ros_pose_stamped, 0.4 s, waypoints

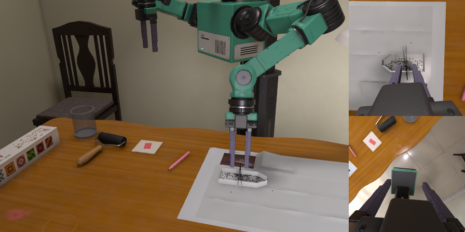R 386 -19 284, 0 0 -100, 0 -100 0, 80. L 358 491 45, 18 24 -95, 79 -62 0, 26. Camera 837 1106 513, -40 -83 -39, -89 45 -5
right_pose: {position: {x: 0.3859, y: -0.0194, z: 0.2839}, orientation: {x: 1.000, y: 0.000, z: -0.001, w: 0.001}}
right_gripper: {position: 0.0800}
left_pose: {position: {x: 0.3584, y: 0.4915, z: 0.0447}, orientation: {x: -0.889, y: -0.432, z: -0.136, w: 0.066}}
left_gripper: {position: 0.0258}

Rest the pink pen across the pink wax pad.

right_pose: {position: {x: 0.3855, y: -0.0199, z: 0.2841}, orientation: {x: 1.000, y: 0.000, z: -0.001, w: 0.001}}
left_pose: {position: {x: 0.3987, y: 0.4276, z: 0.0641}, orientation: {x: -0.918, y: -0.364, z: -0.148, w: 0.059}}
